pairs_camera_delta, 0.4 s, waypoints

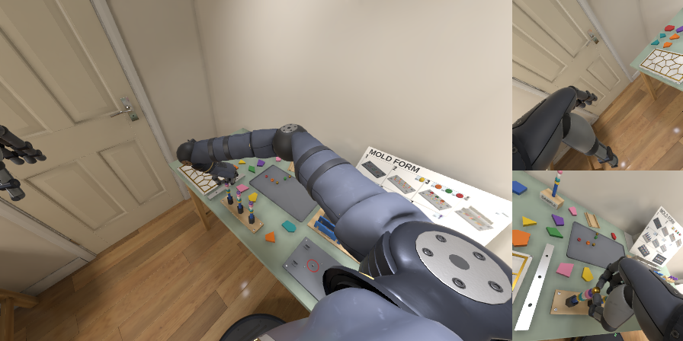R -118 52 703, -1 73 69, 92 -27 30, 2, tips 17 34 106, 18 57 108, 7 45 65, -10 42 58, -22 41 52. L -441 5 328, 0 73 69, 51 59 -62, 96, tips 15 12 123, 21 -106 124, 4 -106 125, -13 -107 122, -28 -104 102. Base. Head -31 44. Camera 668, 0 -73 -69

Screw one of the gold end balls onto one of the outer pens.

R: position x=-1 y=+0 z=-1 rotation rx=-0.2 ry=+12.8 rz=+11.9 grip=-2 thumb thumb_x=+1 thumb_y=+3 thumb_z=-1 index index_x=+0 index_y=-3 index_z=-1 middle middle_x=+0 middle_y=+0 middle_z=+0 ring ring_x=+0 ring_y=-1 ring_z=+0 little little_x=+0 little_y=+0 little_z=+0 | L: position x=+0 y=+0 z=+0 | base forward=+0 left=+0 turn_left=+0.0 | head pan=+0.1 tilt=+0.1
